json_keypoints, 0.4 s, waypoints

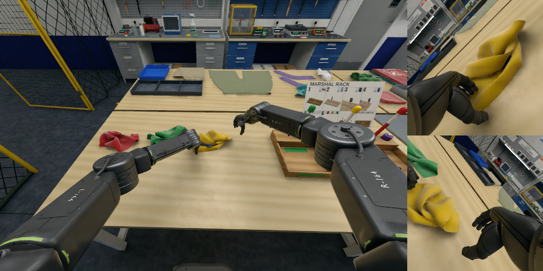R 709 -184 104, 0 0 -100, 95 32 0, 45, tips 13 11 105, 18 68 106, 4 69 105, -11 70 103, -24 70 92. L 656 36 12, 1 0 -100, -100 2 -1, 45, tips 13 -10 105, 18 -68 105, 3 -68 105, -11 -68 102, -23 -69 92. Base. Head 0 45. Camera 136 -1 636, 70 0 -71, 0 -100 0
{"right": {"points": [709.2, -184.1, 223.9, 678.0, -195.0, 104.0, 739.8, -173.8, 103.8], "thumb": [12.7, 10.6, 104.7], "index": [17.7, 68.1, 105.5], "middle": [3.6, 68.9, 105.1], "ring": [-10.7, 69.7, 102.6], "little": [-23.5, 70.4, 91.6]}, "left": {"points": [655.1, 36.2, 132.2, 623.2, 36.7, 12.0, 688.5, 35.5, 12.4], "thumb": [12.6, -10.3, 104.6], "index": [17.9, -68.1, 105.2], "middle": [3.4, -68.4, 104.9], "ring": [-10.6, -68.2, 102.1], "little": [-23.1, -69.3, 91.5]}, "base": [0.0, 0.0, 0.000], "head": [-0.001, 0.786]}

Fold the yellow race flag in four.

{"right": {"points": [709.8, -183.9, 223.4, 678.4, -195.0, 103.5, 740.5, -173.7, 103.3], "thumb": [12.8, 10.2, 104.8], "index": [17.6, 68.3, 105.5], "middle": [3.6, 69.0, 105.1], "ring": [-10.8, 69.6, 102.6]}, "left": {"points": [655.7, 36.7, 129.2, 642.4, 36.8, 9.1, 669.6, 36.3, 9.2], "thumb": [14.7, -36.3, 98.6], "index": [16.9, -53.8, 103.2], "middle": [3.4, -57.9, 103.7], "ring": [-10.6, -58.9, 102.1], "little": [-23.2, -60.3, 91.5]}, "base": [0.0, 0.1, 0.000]}
